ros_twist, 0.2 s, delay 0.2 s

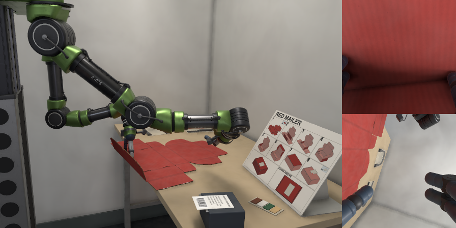R 653 -213 200, -24 96 -11, -40 1 92, 66, tips 0 -42 142, 12 41 143, -12 41 143. L 387 35 17, 0 0 -100, -8 -100 0, 126, tips 0 75 145, 12 -74 147, -12 -74 146. Base. Camera 104 -1275 553, 34 91 -24, 94 -35 2

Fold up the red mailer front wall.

right_twist: {linear: {x: -0.002, y: -0.004, z: -0.084}, angular: {x: 0.00, y: 0.00, z: 0.00}}
right_gripper: {position: 0.066}
right_thumb: {thumb_x: 0.000, thumb_y: 0.000, thumb_z: 0.000}
right_index: {index_x: 0.000, index_y: 0.000, index_z: 0.000}
right_middle: {middle_x: 0.000, middle_y: 0.000, middle_z: 0.000}
left_twist: {linear: {x: 0.000, y: 0.000, z: 0.000}, angular: {x: 0.00, y: 0.00, z: 0.00}}
left_gripper: {position: 0.126}
left_thumb: {thumb_x: 0.000, thumb_y: 0.000, thumb_z: 0.000}
left_index: {index_x: 0.000, index_y: 0.000, index_z: 0.000}
left_middle: {middle_x: 0.000, middle_y: 0.005, middle_z: 0.003}
cmd_vel: {linear: {x: 0.000, y: 0.000}, angular: {z: 0.00}}
